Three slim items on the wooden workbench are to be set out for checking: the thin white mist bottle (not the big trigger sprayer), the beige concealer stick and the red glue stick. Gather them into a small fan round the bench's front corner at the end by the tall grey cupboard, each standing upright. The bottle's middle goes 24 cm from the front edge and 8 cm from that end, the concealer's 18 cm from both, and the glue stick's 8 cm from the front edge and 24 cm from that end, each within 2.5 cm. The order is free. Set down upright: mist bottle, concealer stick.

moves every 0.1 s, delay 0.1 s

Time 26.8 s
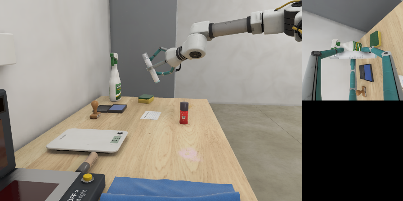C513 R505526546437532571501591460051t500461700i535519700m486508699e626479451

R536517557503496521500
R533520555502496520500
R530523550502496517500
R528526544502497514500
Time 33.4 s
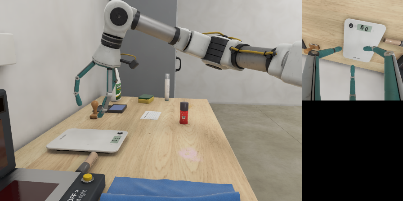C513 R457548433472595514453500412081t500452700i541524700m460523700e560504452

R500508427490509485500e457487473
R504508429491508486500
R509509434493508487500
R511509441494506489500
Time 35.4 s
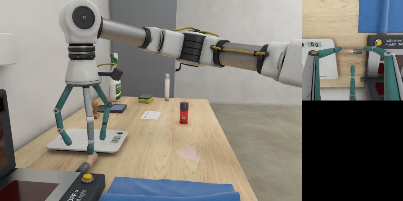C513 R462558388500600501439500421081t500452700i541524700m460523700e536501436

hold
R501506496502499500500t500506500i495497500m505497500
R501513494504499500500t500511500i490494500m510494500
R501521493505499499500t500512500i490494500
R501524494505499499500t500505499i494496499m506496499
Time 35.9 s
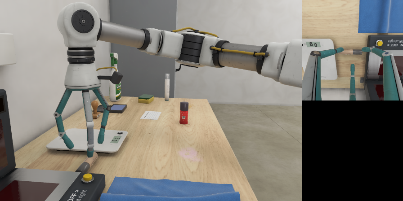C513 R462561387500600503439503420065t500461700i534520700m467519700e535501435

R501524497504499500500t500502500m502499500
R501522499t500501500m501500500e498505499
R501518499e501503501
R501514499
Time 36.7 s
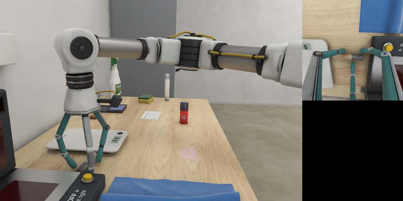C513 R462573387500600507440506420056t500466700i530517699m470517700e534504434

hold
hold
Rm506496500
Rm507496500
Rm507496500
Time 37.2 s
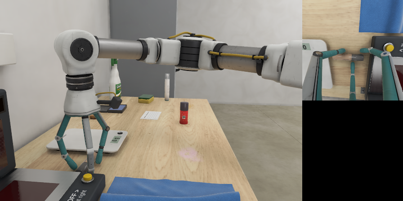C513 R462573387500600507440506420054t500466700i530517699m473515700e534504434

Rm507496500
Rm507496499
Rm507496499
Rm507496499
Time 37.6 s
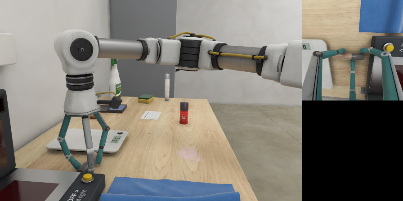C513 R462573387500600507440506420047t500466700i530517699m482510699e534504434

Rm506496499
Rm507496499
hold
Ri498501501
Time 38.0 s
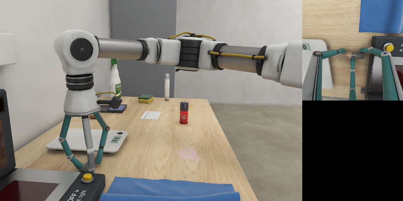C513 R462573387500600507440506420044t500465700i531516699m487508699e534504434

hold
Ri497501500
hold
R502496500
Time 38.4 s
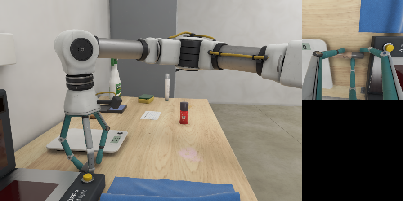C513 R462573387500600507440506420044t500465700i531516700m487508699e534504434

R502491500
R502483499
R501475499
R501471499
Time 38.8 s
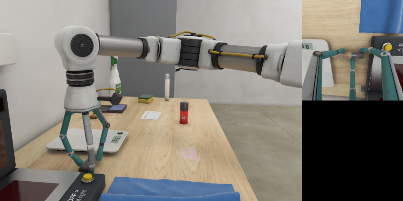C513 R462570387500600507440506420044t500465700i531516700m487508699e534504434

R502470499
R502476499
R502485499
hold
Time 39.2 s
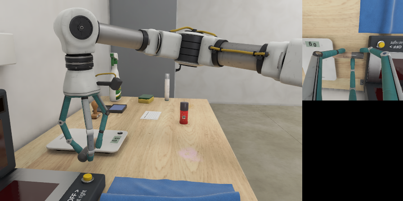C513 R462562387500600507440506420044t500465700i531516700m487508699e534501434

hold
hold
R503493508499501500500
R505487518498501501500
R508482533495504503500
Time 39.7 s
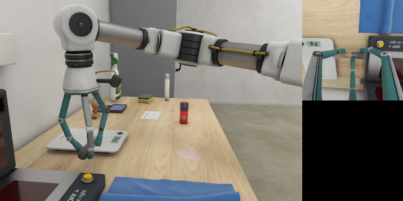C513 R462561387500600507440506420044t500465700i531516700m487508699e534500434

R510480544493506505500
R513480556491510507500
R515480563490513509500
R519481568489516510500
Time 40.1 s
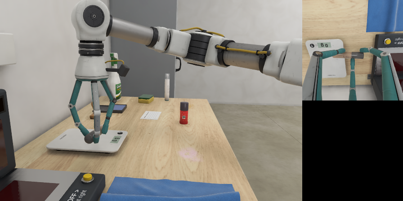C513 R464555400496600500435497424044t500465700i531516700m487508699e544501442

R521481569488517511500
R523483569488518512500
R523484567488518512500
R524486566488518512500
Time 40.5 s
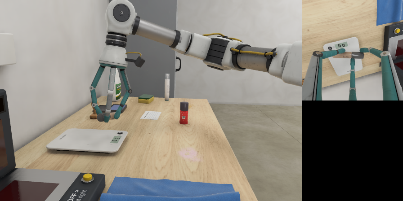C513 R471549425481597488422477441044t500465700i531516700m487508699e570506456

R524487565489518513500e559517516
R524488564489518513500e557518512
R525489562489518513500e554519508
R526490561489518513500e552519505
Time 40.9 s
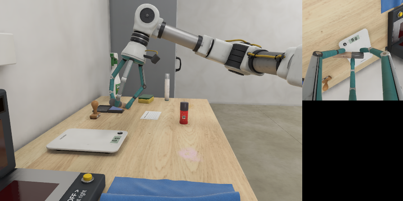C513 R476545444466592481417461459044t500465700i531516700m487508699e585510459

R527493560490518514500e550519503
R528494559490518514500e548521498
R529494558490518515500e545522497
R530495557490518515500e541524495
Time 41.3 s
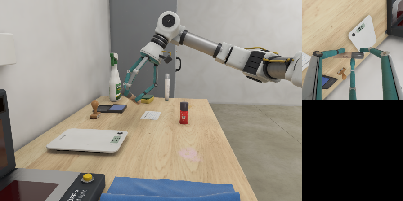C513 R484542466446581480419443485044t500465700i531516700m487508699e606519460

R531495557490518515500e539523493
R531497558491517515500e533524492
R531498558491517516500e528527491
R532499559491517516500e525529489
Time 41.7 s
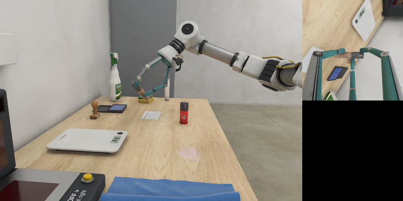C513 R493540486429569484430429508044t500465700i531516700m487508699e618526457

R534500558491517517500e521530489
R535500557492517517500e516529490
R536501557493517517500e514530488
R536502557493517517500e508531488
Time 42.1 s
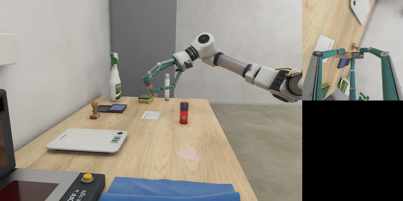C513 R502539504417554491445420525044t500465700i531516700m487508699e624534454

R537504557493517518500
R538506556494516518500
R539507554494516518500
R540508553495514517500
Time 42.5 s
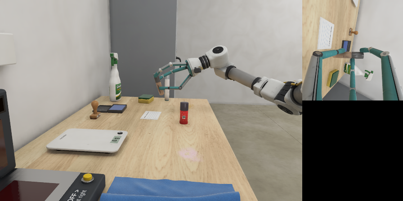C513 R515539527406534506471414541044t500465700i531516700m487508699e628546449

R539509551496513516500
R537511548497512514500
R534514544497511513500e478511502
R530517538498509511500e475508503
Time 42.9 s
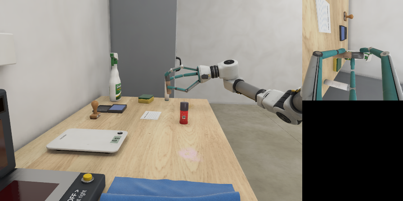C513 R526541543403519517491413548044t500465700i531516700m487508699e626551447

R526520533499507509500
R521523527
R517525521500503503500
R513525513
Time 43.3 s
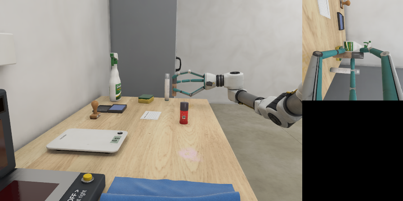C513 R536549556403508525505413550044t500465700i530516700m487508699e618552449

R509525507
R505522503
R502518500
R501514498
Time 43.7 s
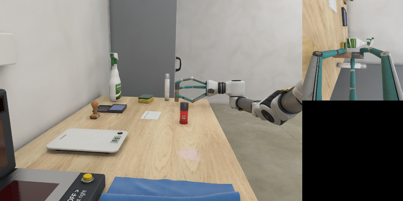C513 R539556560404507526507413549044t500465700i531516700m487508699e615551450

R501510497
hold
hold
hold
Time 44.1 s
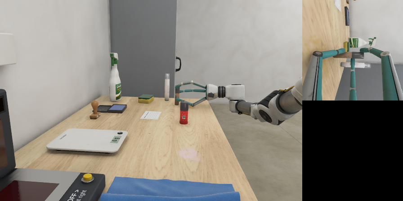C513 R539560560404507526507413549044t500465700i531517700m487508699e613551450

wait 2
R500498496i499500500m502498499
Ri500500501m500499500
Rt500499500i501501500m499500500
R500497497t500498500i501501500m498500500
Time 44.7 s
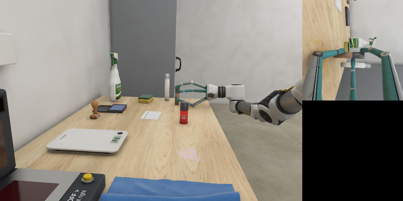C513 R539561560404507526507413549045t500465700i531517700m487510700e613551450

Rt500497500i502501499m498501500
Rt500496500i503502500m498501500
Rt500492500i507504500m489506500
Rt500491500i507505500m483509500
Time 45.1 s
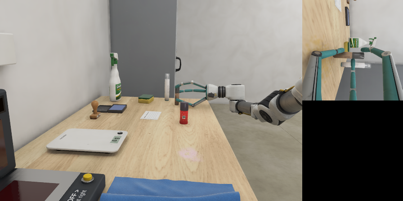C513 R539560560404508526507413549052t500461700i534519700m484511700e613551450

Rt500495500i504503500m481510500
Rt500501500i500501500m488506500
Rt500503500i498499500
R501498496i497498500
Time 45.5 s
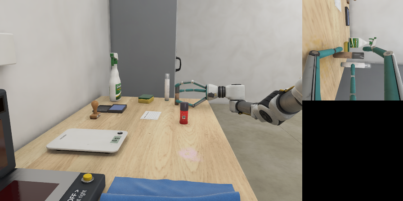C513 R539560560404507526507413549074t500456700i539523700m464521700e613551450

R506498495
R515498493i499499500
R526495490
R536490487
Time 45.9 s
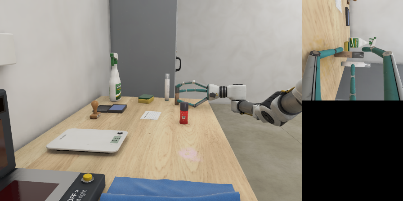C513 R542560559404508526507413549072t500457700i537521700m464522700e615552449

R534478482499499498500
R523462474498496493500
R507454469498494488500
R495457466498491484500
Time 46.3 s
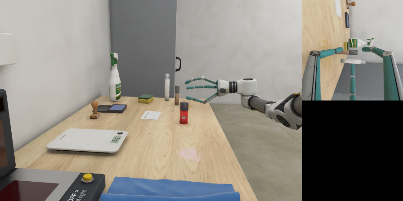C513 R552553553404512524502414551072t500457700i537521700m464521700e627554446

R489467466498490481500e517464510
R487474468498489480500
R486478469498489479500
R486482469499488478500
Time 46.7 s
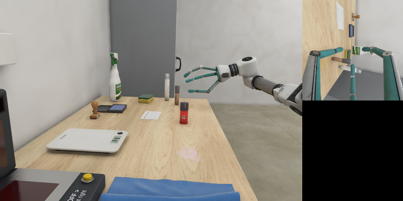C513 R548543541407536512475418552072t500457700i537521700m464521700e638540447

R486484468499488478500
R486486468500488478500
R487487468501489479500
R487488468502489479500
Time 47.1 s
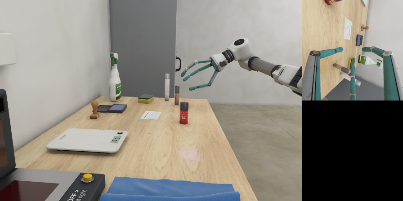C513 R545540532417555501452427548072t500457700i537521700m464521700e638529450

R487490467502489479500
R487490467502488479500
R487492467503488479500e479465510
R488493467504488479500e478468509
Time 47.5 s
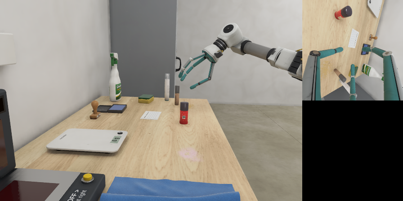C513 R542538519435576492427442537072t500457700i537521700m464521700e636512453

R488494467504488479500
R490495467505489479500
R490496466506489479500
R491496465506489479500
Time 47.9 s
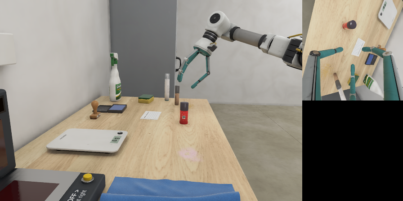C513 R540538510454588489413458526072t500457700i537521700m464521700e632504454

R491497464507488480500
R491498464507488480500e477479503
R493499464507489481500e478479502
R494501465507489482500e480475500
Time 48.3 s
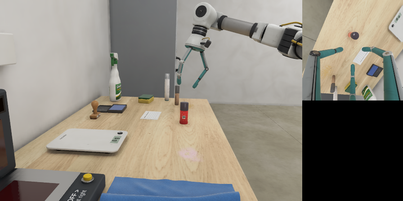C513 R538538499477597492403478511072t500457700i537521700m464521700e627495455

R495504467507490484500e483471498
R496506468507491486500e487470496
R498508472505494489500e490476496
R499511476503496493500
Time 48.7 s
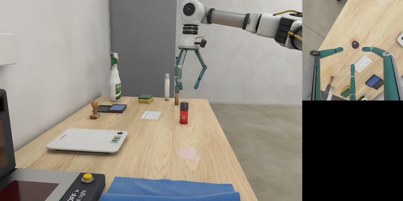C513 R537540489496600499400496499072t500457700i537521700m464521700e622486454

R500510483
hold
R501502496
hold
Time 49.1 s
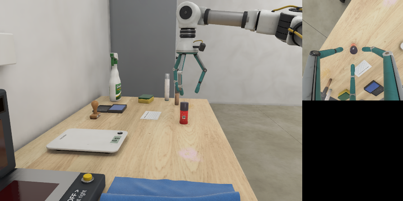C513 R537543484500600501400500497072t500457700i537521700m464521700e621482453

hold
hold
R500507497t500503500i497499500m502498500
R498516495t500504499i495497499m505497499
R498525494t500508499i489494498m511494498
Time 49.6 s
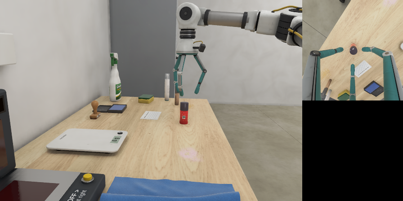C513 R537545484500600500400500497069t500459700i535521700m465521700e621482453

R499530495t500501500i500499500m501500500
R501530497i503502501m497502501
R502529499
R501524500
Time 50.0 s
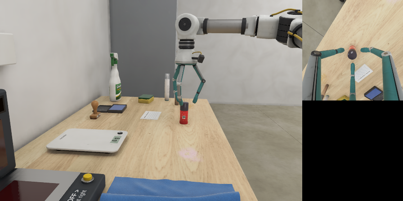C513 R536555482500600500400500497064t500461699i533519700m467519700e622484454

R501520499m499500500e498510503
R501515499
R501511498
hold
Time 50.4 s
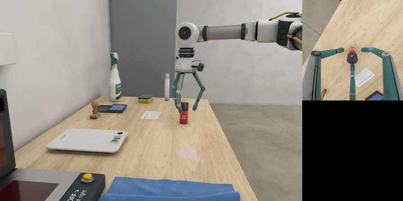C513 R537562483500600500400500497065t500461699i534520700m466520700e622486454

R501502499
hold
hold
hold
hold
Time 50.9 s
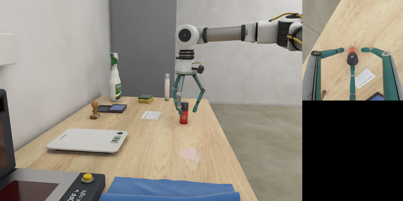C513 R537563483500600500400500497065t500461699i534520700m466520700e622486454

Rt500505500i496497500m505497500
hold
Rt500505500i495497500m505497500
Rt500505500i495497500m505497500
Rt500505500i495497500m505497500
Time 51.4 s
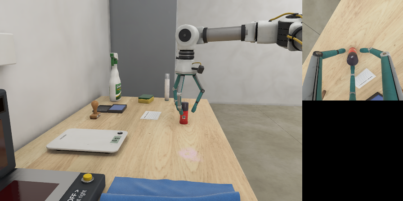C513 R537563483500600500400500497054t500467699i529517700m471517700e622486454

Rt500505500i495497500m505497500
Rt500505500i495497500m505497500
Rt500505500i495497500m505497500
Rt500505500i495497500m505497500
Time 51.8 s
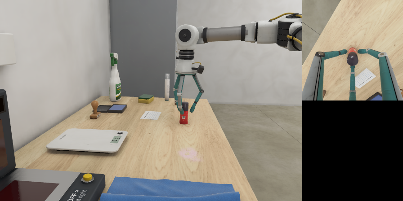C513 R537563483500600500400500497039t500474699i523513700m478513700e622486454

Rt500505500i495497500m505497500
Rt500505500i495497500m505497500
Rt500501500i498499499m502499499
Rt500505498i492496497m508495497
Rt500510497i486492495m514492495
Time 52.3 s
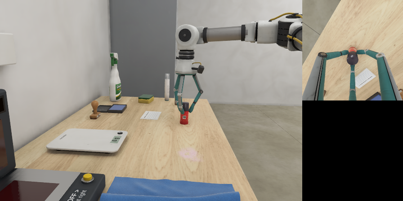C513 R537563483500600500400500497031t500478700i519511700m481511700e622486454

Rt500513496i483491494m517490494
hold
R501495499
R501490499t500511497
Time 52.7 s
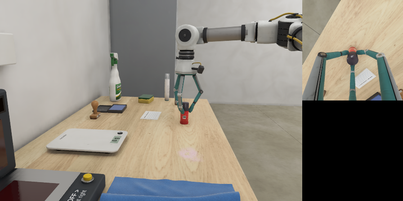C513 R537563483500600500400500497028t500479699i518510699m482510700e622486454

R501482499
R501474499
R501470499
R501470499
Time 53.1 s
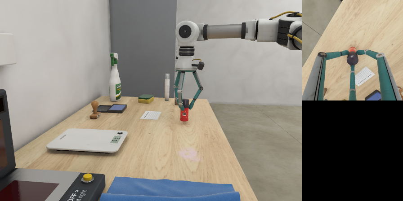C513 R537557483500600500400500497028t500479699i518510699m482510700e622484454

R501476499e495499501
R501485499
hold
hold
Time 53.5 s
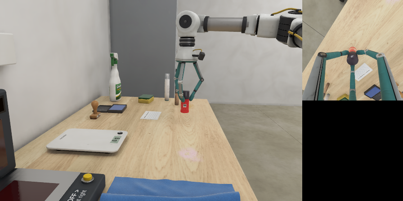C513 R537551483500600500400500497028t500479699i518510699m482510700e622483454

hold
R503497509
R505497521500502500500
R508497536500506500500
